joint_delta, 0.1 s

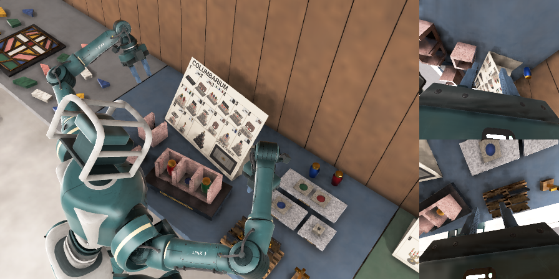R joints 127 50 -103 98 -64 103 -142, 430 -251 201, 0 0 -100, 18 -98 0, 45. L joints 133 82 -112 81 -58 103 -67, 405 461 178, 12 -47 -87, 97 26 0, 47. Torso joints 253. Base. Camera -144 -752 1308, 39 53 -75, 83 -56 4

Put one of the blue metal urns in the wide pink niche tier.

L471497498438517455492505
